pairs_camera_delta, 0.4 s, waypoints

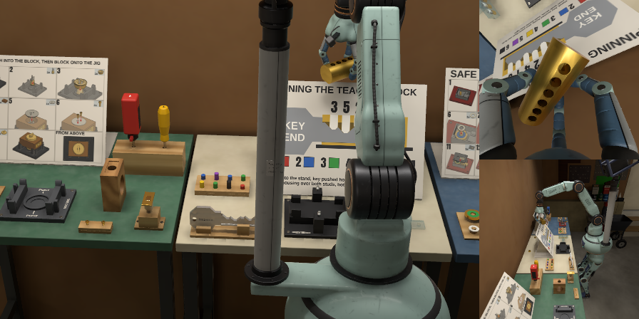R 262 -240 1999, 0 80 60, -51 -52 69, 45, tips 0 -47 147, 19 11 146, -19 11 145. Base. Camera 1163, 1 -85 -53

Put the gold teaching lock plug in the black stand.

position x=-10 y=+29 z=-39 rotation rx=-2.6 ry=-20.3 rz=-14.4 grip=-15 thumb thumb_x=+0 thumb_y=+7 thumb_z=-1 index index_x=-2 index_y=-5 index_z=-1 middle middle_x=+2 middle_y=-5 middle_z=-1 | base forward=+0 left=+0 turn_left=+0.0
